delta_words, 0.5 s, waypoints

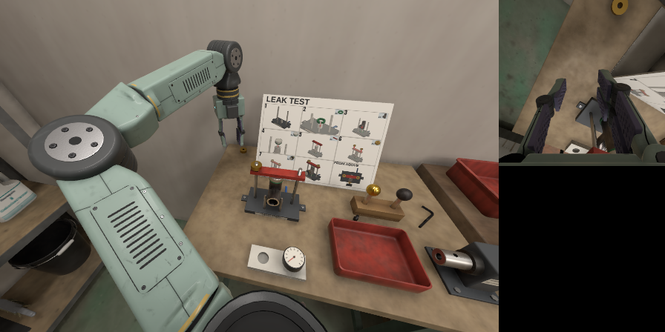R -60 329 511, 1 100 -1, 94 0 33, 43. Base. Head 11 41. Camera 483, 0 66 75, 100 0 0

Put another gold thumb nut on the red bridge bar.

R down 24 away 32 ccw 35 B500500500
